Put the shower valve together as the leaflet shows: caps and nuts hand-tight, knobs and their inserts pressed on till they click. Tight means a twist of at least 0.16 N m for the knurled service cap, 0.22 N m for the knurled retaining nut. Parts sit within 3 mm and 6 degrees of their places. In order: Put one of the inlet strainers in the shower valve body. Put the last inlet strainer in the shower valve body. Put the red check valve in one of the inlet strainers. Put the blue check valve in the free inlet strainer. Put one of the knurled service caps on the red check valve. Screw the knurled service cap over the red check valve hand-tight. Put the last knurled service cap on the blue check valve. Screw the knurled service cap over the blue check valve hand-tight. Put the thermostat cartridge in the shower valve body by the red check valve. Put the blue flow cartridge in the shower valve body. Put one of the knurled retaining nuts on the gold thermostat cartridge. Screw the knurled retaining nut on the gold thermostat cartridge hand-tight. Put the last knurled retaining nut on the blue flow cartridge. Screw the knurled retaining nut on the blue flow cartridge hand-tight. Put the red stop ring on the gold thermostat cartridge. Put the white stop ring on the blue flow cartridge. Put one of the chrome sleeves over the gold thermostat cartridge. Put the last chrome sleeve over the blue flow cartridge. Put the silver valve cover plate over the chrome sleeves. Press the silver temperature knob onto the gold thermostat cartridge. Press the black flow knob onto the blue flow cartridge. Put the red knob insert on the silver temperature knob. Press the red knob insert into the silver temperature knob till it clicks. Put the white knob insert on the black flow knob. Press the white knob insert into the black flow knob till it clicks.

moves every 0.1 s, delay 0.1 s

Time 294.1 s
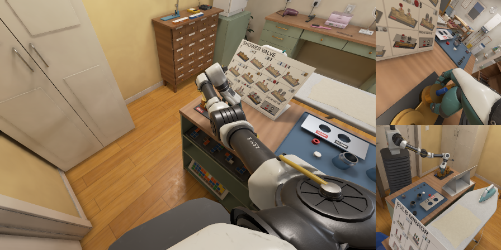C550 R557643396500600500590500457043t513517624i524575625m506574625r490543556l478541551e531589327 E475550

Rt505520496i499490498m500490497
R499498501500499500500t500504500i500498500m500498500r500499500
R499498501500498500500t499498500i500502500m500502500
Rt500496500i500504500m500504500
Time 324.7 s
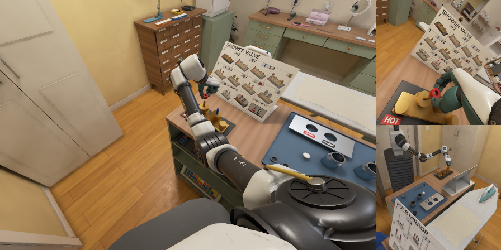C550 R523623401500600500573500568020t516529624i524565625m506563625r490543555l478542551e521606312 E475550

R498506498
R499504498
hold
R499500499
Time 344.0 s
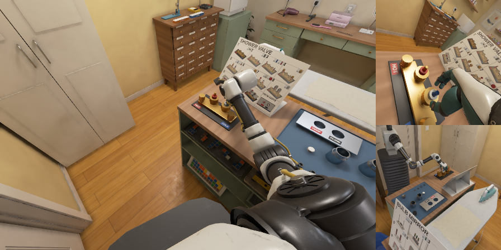C550 R553629404498600501510499599040t515519625i524574625m506575625r490541560l479539555e567609305 E475550

R499477499l500501503
R499486499
R500493499500500499500r500500502l500500503
Rr500500501
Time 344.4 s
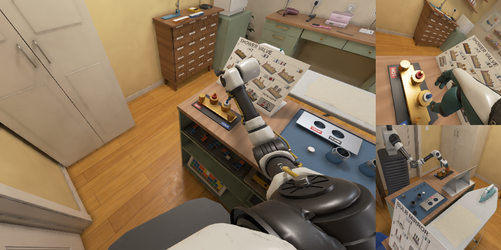C550 R553622403499600500510500599040t515519624i524574625m506574625r490540565l479540558e567607307 E475550

hold
Ri499500500
hold
hold
R499499498
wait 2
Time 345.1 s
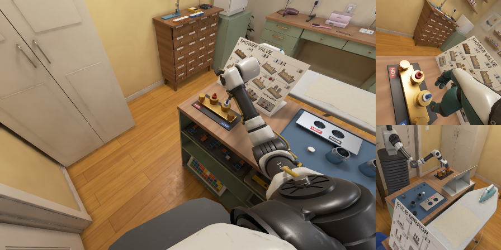C550 R553622403500600500510500599040t515519624i523574625m506574625r490540566l478539559e567607307 E475550

R499498499
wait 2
B500499497
B500498488
B499496476
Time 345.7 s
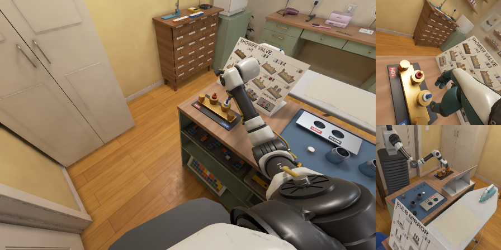C550 R553622403500600500510500599040t515519624i523574625m506574625r490540566l478539559e567607307 E475550

B499493463
B499491451
B499489440
B498488434
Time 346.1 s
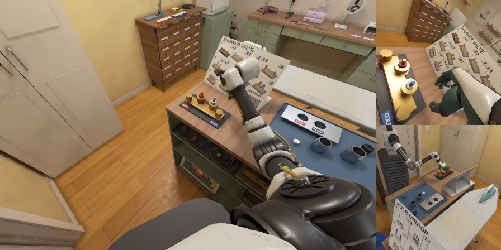C550 R554622403500600500510500599040t515519624i523574625m506574625r490540566l478539559e570607306 E475550

B498487428
B498486424
B498486425
B498486425
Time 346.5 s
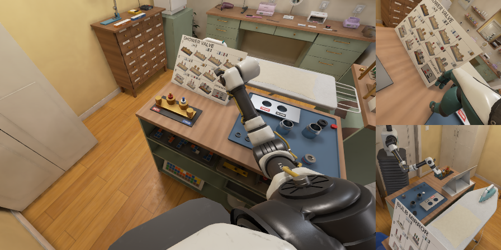C550 R553622403500600500510500599040t515519624i523574625m506574625r490540566l478539559e570607305 E475550

B498487430
B498488437
B498490447
B499492457
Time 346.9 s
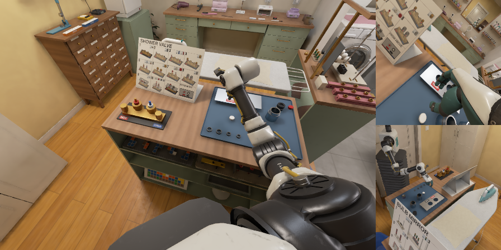C550 R553622403500600500510500599040t515519624i523574625m506574625r490540566l478539559e568607306 E475550

B500495469
B500497482
hold
hold
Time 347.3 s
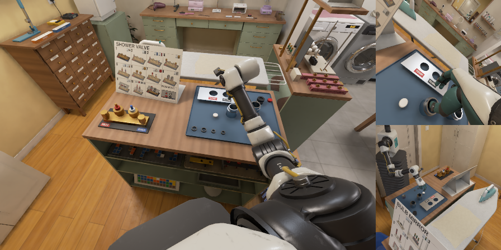C550 R553622403500600500510500599040t515519624i523574625m506574625r490540566l478539559e566607307 E475550

hold
hold
hold
R507498496500499500500t500497500i500503500m500504500
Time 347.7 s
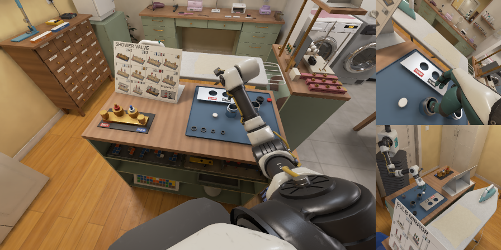C550 R553622403500600500510500599040t515519624i523574625m506574625r490540566l478539559e567607307 E475550

R515499493t500486500i500514500m500514500
R521504491500498500500
R521511491500498500500
R515519494
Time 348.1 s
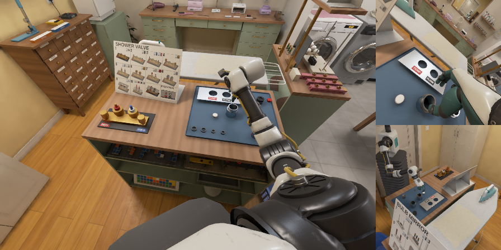C550 R560625401500600500508500600066t515506625i523588625m506587625r490540566l478539559e576605303 E475550

R508524496500499500500t500499500
R503523498
R500517499
R499509499
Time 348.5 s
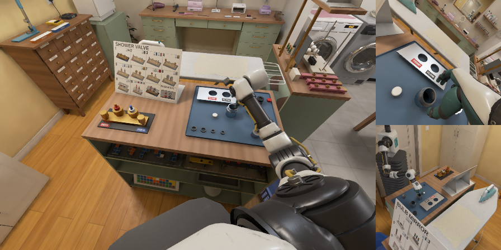C550 R562633400500600500507500600068t515505625i523588625m506588625r490540566l478539559e578607300 E475550

R499503499
hold
hold
hold
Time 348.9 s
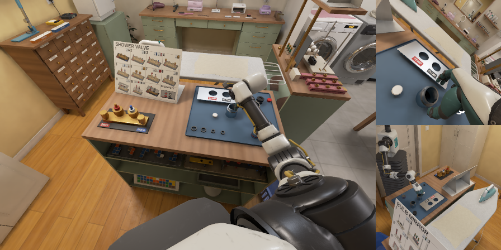C550 R562635400500600500507500600068t515505625i523588625m506588625r490540566l478539559e578607300 E475550

hold
R498508499
R497517499
R497520499
R499515499
R499508499
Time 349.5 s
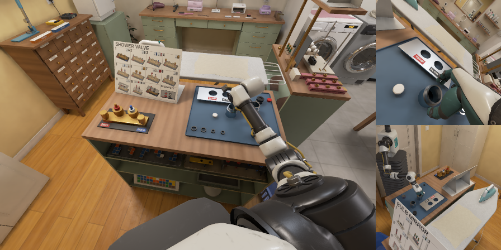C550 R562642401500600500507500600068t515505625i523588625m506588625r490540566l478539559e575610298 E475550

hold
R500499499
Rt500504500i500495500m500495500
hold
